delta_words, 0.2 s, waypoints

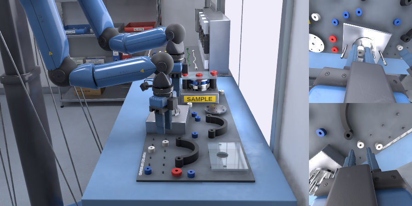R 9 485 1001, 0 100 0, -57 0 -82, 32. L 64 423 1183, 0 100 0, -17 0 -99, 20. Base. Camera 560, -2 37 93, 100 5 0

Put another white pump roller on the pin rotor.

R right 1 down 27 tipaway 0 L right 1 down 2 near 1 cw 1 close 8 B500500500
